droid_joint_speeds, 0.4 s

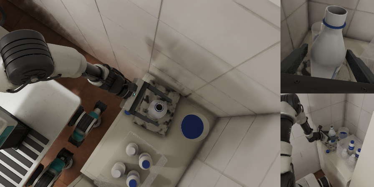R joints 31 64 -7 102 -123 50 -10, 418 -513 114, 9 -89 -46, -99 -10 0, 100. Torso joints 155. Camera 325 -462 1094, 11 6 -99, 55 -83 1

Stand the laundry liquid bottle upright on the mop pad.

[-0.16, -0.28, 0.11, 0.41, 0.15, 0.19, 0.04, 0.22, -0.003]
